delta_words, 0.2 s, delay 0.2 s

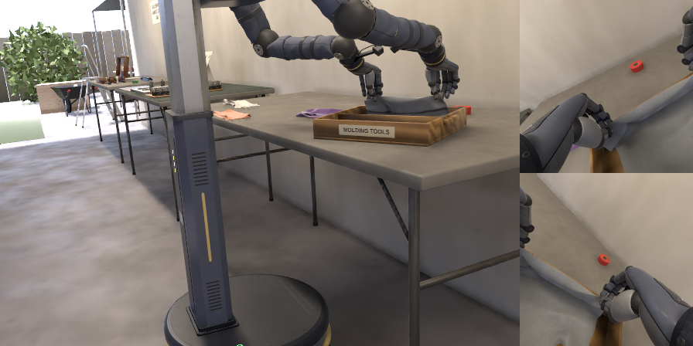R 512 187 1493, 8 98 20, 62 -21 75, 0, tips 16 44 121, 21 58 124, 4 58 124, -12 56 122, -27 57 109. L 360 194 1622, 19 98 11, -63 21 -75, 0, tips 15 -43 122, 21 -56 125, 5 -55 124, -12 -51 122, -27 -52 109. Base. Camera 1086, -2 25 97, 100 8 0

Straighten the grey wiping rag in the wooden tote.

R left 12 down 13 near 13 tipnear 2 cw 1 tipleft 2t500506498i500494498m500499499r500500500l500500500 L left 10 down 11 near 12 tipnear 1 tipleft 1t502490496i499510496m500501499l500500500 B500500500
